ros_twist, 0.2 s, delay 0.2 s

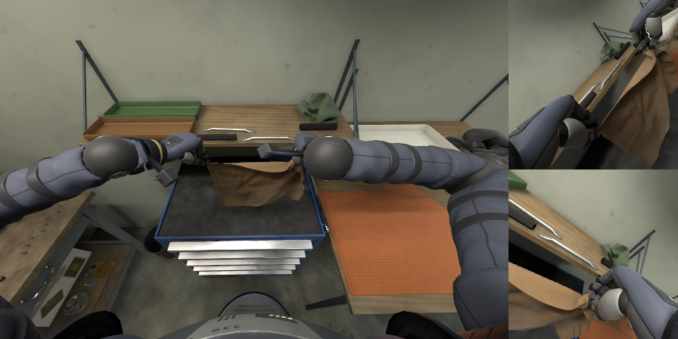R 476 -124 1291, 25 -3 -97, 96 -15 25, 0, tips 16 45 122, 22 57 125, 4 53 126, -13 49 121, -27 51 109. L 473 150 1293, 29 -17 -94, -80 49 -34, 0, tips 13 -44 124, 20 -54 127, 3 -46 125, -12 -47 122, -28 -49 109. Base. Head 0 49. Camera 129 0 1649, 66 0 -75, 0 -100 0

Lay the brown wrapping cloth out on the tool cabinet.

right_twist: {linear: {x: -0.055, y: 0.001, z: -0.093}, angular: {x: -0.02, y: 0.00, z: 0.00}}
right_gripper: {position: 0.000}
right_thumb: {thumb_x: 0.000, thumb_y: 0.000, thumb_z: 0.000}
right_index: {index_x: 0.000, index_y: 0.000, index_z: 0.000}
right_middle: {middle_x: 0.000, middle_y: 0.000, middle_z: 0.000}
right_ring: {ring_x: 0.000, ring_y: 0.000, ring_z: 0.000}
right_little: {little_x: 0.000, little_y: 0.000, little_z: 0.000}
left_twist: {linear: {x: -0.048, y: -0.005, z: -0.093}, angular: {x: 0.03, y: 0.09, z: 0.10}}
left_gripper: {position: 0.001}
left_thumb: {thumb_x: 0.000, thumb_y: 0.000, thumb_z: 0.000}
left_index: {index_x: 0.000, index_y: 0.000, index_z: 0.000}
left_middle: {middle_x: 0.000, middle_y: 0.000, middle_z: 0.000}
left_ring: {ring_x: 0.000, ring_y: 0.000, ring_z: 0.000}
left_little: {little_x: 0.000, little_y: 0.000, little_z: 0.000}
cmd_vel: {linear: {x: 0.000, y: 0.000}, angular: {z: 0.00}}
head: {pan: 0.00, tilt: 0.00}
